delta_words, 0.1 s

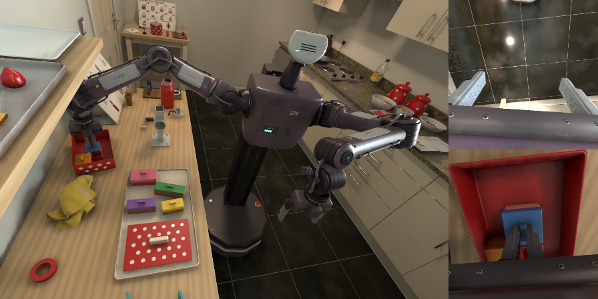R -466 680 695, 0 100 0, 89 0 45, 9. L 356 595 377, 0 100 0, 100 0 2, 110. Base. Camera 739, 11 66 75, 99 -17 0

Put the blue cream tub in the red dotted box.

R right 0 tipaway 0 open 15 L right 0 tipaway 0 B500500500
